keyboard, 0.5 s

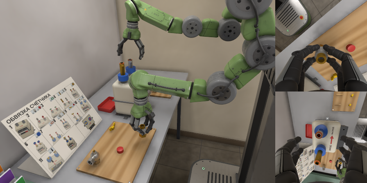R -63 333 1093, -15 99 5, 95 15 -28, 108, tips 18 -62 147, 18 62 147, -18 62 147, -18 -62 147. L -18 587 735, 0 100 0, -85 0 -52, 8, tips 19 12 146, 18 -11 146, -18 -14 146, -18 15 146. Base. Camera 1370, -3 46 89, 100 7 0

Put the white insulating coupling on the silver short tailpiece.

R> d31 f15 s3 k7 e41 j28 x31 thumb 0 10 0 index 0 -19 0 middle 0 -20 0 ring 0 20 0 L> a9 r100 w60 q27 x8 thumb 0 -4 -1 index 0 4 -2 middle 0 5 -2 ring 0 -6 -2
